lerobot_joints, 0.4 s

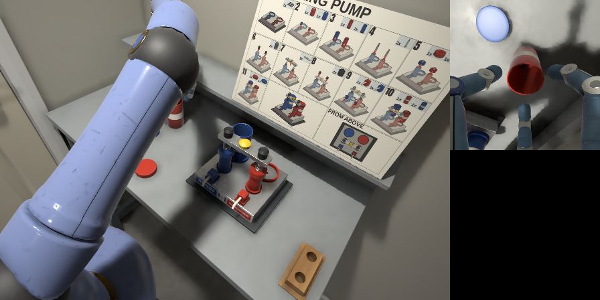R joints 3 57 57 63 -45 81 52, 597 228 117, 0 0 -100, 99 -11 0, 64, tips 0 -40 146, 35 20 147, -35 20 147. Torso joints 529. Base. Camera 105 -231 589, 61 32 -73, 54 -84 8
{"j1.pos": 3.4, "j2.pos": 57.0, "j3.pos": 57.0, "j4.pos": 63.4, "j5.pos": -45.5, "j6.pos": 80.6, "j7.pos": 52.3, "grip.pos": 45, "thumb_x.pos": 0.0, "thumb_y.pos": -40.5, "thumb_z.pos": 146.5, "index_x.pos": 35.0, "index_y.pos": 19.8, "index_z.pos": 146.6, "middle_x.pos": -34.9, "middle_y.pos": 19.6, "middle_z.pos": 146.5, "t1.pos": 529.4, "forward.pos": 0.0, "left.pos": 0.0, "turn_left.pos": 0.0}

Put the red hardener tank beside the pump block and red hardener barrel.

{"j1.pos": 3.4, "j2.pos": 57.5, "j3.pos": 56.4, "j4.pos": 64.3, "j5.pos": -45.7, "j6.pos": 79.3, "j7.pos": 52.6, "grip.pos": 45, "thumb_x.pos": 0.0, "thumb_y.pos": -40.5, "thumb_z.pos": 146.4, "index_x.pos": 34.9, "index_y.pos": 19.7, "index_z.pos": 146.6, "middle_x.pos": -35.3, "middle_y.pos": 20.5, "middle_z.pos": 146.5, "t1.pos": 529.3, "forward.pos": 0.0, "left.pos": 0.0, "turn_left.pos": 0.0}
